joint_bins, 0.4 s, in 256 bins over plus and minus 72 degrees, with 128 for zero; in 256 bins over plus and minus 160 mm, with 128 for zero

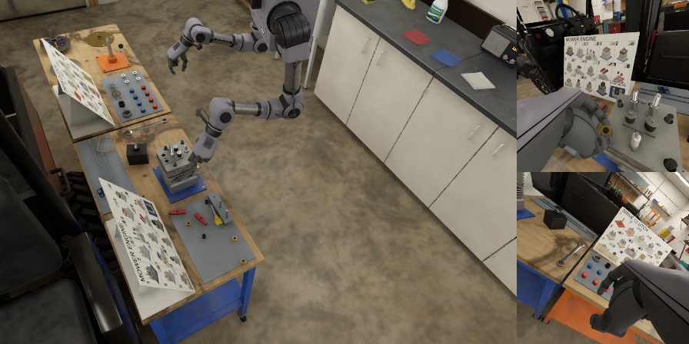R joints -16 5 125 10 -73 -7, 380 -269 158, -1 0 -100, 98 17 -1, 19, tips 15 22 124, 23 71 125, 5 43 74, -11 40 66, -27 37 60. L joints -14 -1 118 -19 -70 69, 414 306 168, 31 -28 -91, -50 -86 10, 3, tips 15 -34 124, 22 -60 125, 5 -43 72, -11 -40 63, -27 -38 58. Torso joints 629. Base. Camera 526 1228 1256, -25 -57 -78, -95 29 9

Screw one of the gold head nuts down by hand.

128 128 128 128 128 128 52 128 128 128 128 128 128 128 128 128 128 128 128 128 128 128 126 139 131 147 131 115 0 128 126 128 128 129 128 128 128 125 128 128 125 128 128 126 128 128 128 128
